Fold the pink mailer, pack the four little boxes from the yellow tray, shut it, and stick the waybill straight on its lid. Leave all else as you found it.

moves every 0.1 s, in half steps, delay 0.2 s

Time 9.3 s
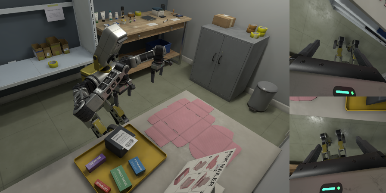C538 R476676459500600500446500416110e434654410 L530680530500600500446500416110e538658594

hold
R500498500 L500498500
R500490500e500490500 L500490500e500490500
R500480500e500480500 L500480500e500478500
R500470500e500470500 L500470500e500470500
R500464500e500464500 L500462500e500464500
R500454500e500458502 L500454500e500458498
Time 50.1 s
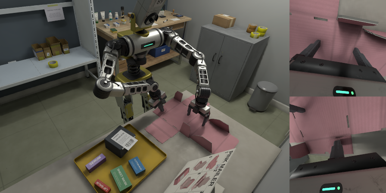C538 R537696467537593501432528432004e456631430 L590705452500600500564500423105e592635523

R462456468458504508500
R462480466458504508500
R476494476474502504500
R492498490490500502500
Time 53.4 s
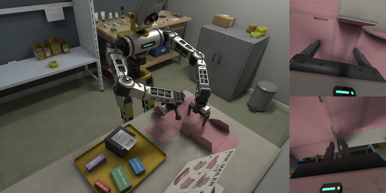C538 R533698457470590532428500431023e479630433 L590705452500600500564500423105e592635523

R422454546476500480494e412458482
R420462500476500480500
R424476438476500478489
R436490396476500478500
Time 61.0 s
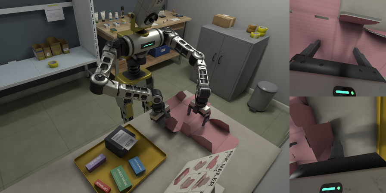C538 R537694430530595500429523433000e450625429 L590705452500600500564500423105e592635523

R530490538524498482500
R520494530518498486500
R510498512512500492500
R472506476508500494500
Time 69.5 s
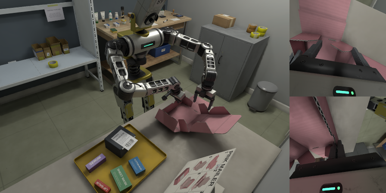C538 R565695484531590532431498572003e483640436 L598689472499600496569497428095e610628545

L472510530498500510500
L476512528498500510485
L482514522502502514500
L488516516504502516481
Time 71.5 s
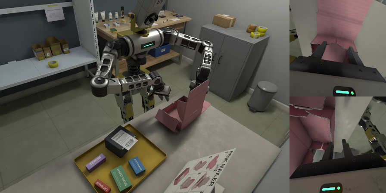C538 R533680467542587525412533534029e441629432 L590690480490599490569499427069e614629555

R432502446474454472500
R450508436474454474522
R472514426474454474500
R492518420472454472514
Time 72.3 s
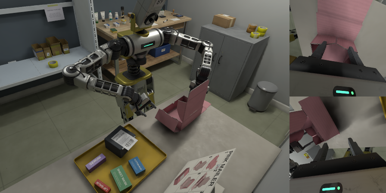C538 R517683440559576528434565464071e418625441 L590690480490599490569499427069e614629555

R560524442492488494500
R558520458
R538512478498500500500
hold
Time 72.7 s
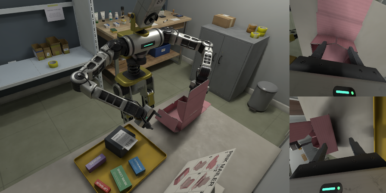C538 R528688425562572531447568449071e431631435 L590690480490599490569499427069e613629555

hold
hold
hold
hold
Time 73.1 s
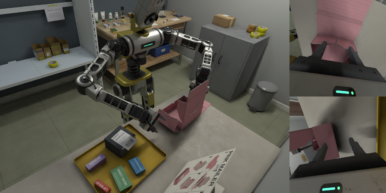C538 R531689424562572530447567449071e433632435 L590690480490599490569499427069e613629555

R518502514496504498503
R536504528492508498500
R544508534488508500500
R542512532486508500490
R538514532490510496500
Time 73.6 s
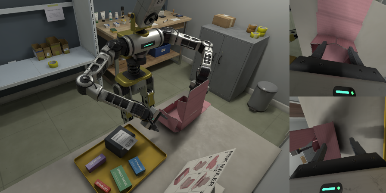C538 R536690428564573525445565448074e434632434 L590690480490599490569499427069e613629555

R538510530494510490484
R536504528494510490500e512502496
R534498528490510494500e516498494
R534494528484510498500e526498492
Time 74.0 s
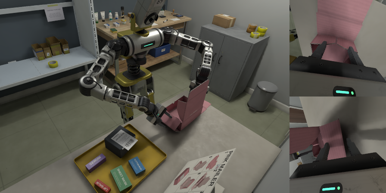C538 R544692435568571514444564447055e437633433 L590690480490599490569499427069e613629555

R536492530478510502500e532510494 L498522504
R540490530472508506500
R538494524468508512500 L494522504
R522504510464508520500
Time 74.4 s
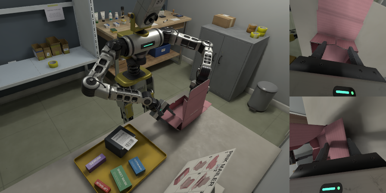C538 R550690441569572499440556443056e444634432 L591690480490599490569500428069e614629556

R516508506466506522500
R510506502478502514500
R504504498492500506500
R500502496
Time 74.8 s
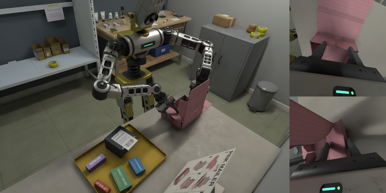C538 R554690444558578476431532434056e455637432 L591690480490599489569500428069e614629556

hold
R502502500
R506502504500502500500 L498522508
R510504510498502502497 L502522510
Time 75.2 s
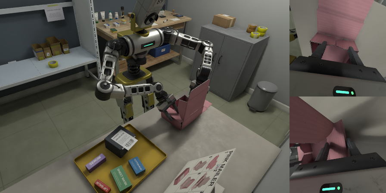C538 R554690443558578476431531434056e456637431 L591690480490599490569500428069e614629556

R510510510494500508507 L504522512
R506516506490500514490 L506522514
R502524502484500520489
R500528500478500524490 L502522510
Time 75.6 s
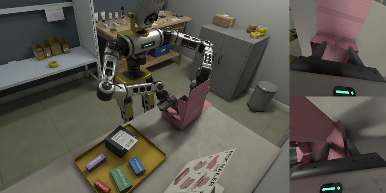C538 R555691444555579472429526434049e461638432 L591690481489599489569500427069e614629557

R496532498472500530500
R494532496472498532483
R490522490484500520500
R490516492498500506490
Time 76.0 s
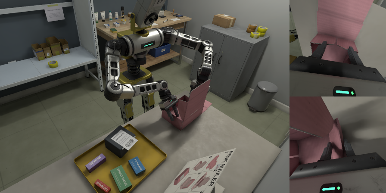C538 R554696443537581455427495432024e472638433 L592690482489599490569500427069e614629557

R488514492506500498490
R490512494508500496490
R488510492508502498491
R490510494506502500492
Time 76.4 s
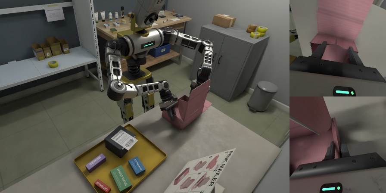C538 R553697443540581457428499431015e469638433 L592690482489599490569500427069e614629557

R490512494
R492514494
R492520494
R492530496
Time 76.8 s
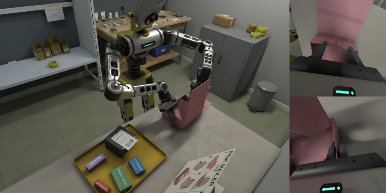C538 R553697442542581459427502431011e467638432 L592690482489599490569500427069e614629557

R492538496502502504505
R494548496
R494552496
R494548498
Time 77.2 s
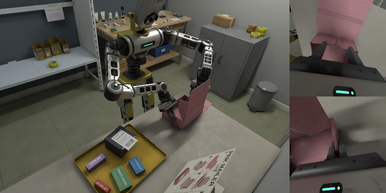C538 R553699442542581458427502432010e467640433 L592690482490599490569500427069e614629557

R494546498
R494544498504500504500
R494542498
L498518510506502502503
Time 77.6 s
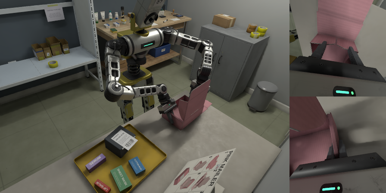C538 R553701442541581458427501432010e468641433 L592690482490599490569500427069e614629557

R494540498504500502507 L498498532506504500500
R494538498504500500504 L498476556504510498487
R494528496 L508470554502528494500
R496516496 L520476540502548490491
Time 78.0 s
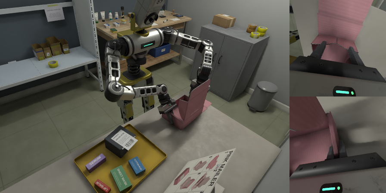C538 R553702442540582460428502431010e468640433 L591687488490599491566500425058e615627562

R496514496498502500500 L530488532502556488500
L534492532502556486490
L536496530502556486500
L538500526502556486491
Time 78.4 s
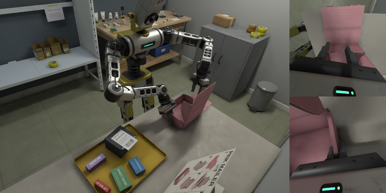C538 R553702442540582460428502431009e468640433 L596684496495600494538497408039e617624569

L540504522500556486500
L542508520500556486490
L542512518502556486500
L542516514502556486491
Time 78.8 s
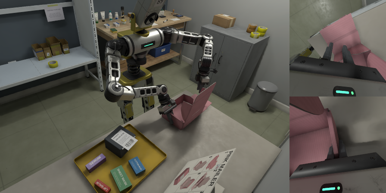C538 R553702442540582460428502431009e468640433 L605684502505600495491495401020e617623575

L544518514500556486500
L542518514500556486489
L538520512500556486500
L534526508500554486500
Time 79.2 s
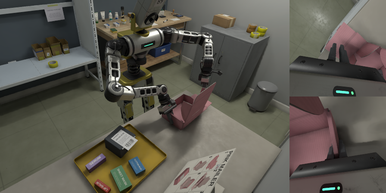C538 R553702442540582460428502431009e468640433 L614687505512599492455498411000e617623581

L526538506500538490500
L518546504502518496500
L510532502500506498500
L502512500
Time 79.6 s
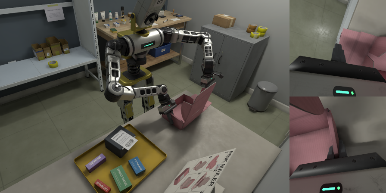C538 R553702442540582460428502431009e468640433 L620694507517598488428503430000e616625584

L500502500500500500500
hold
hold
hold
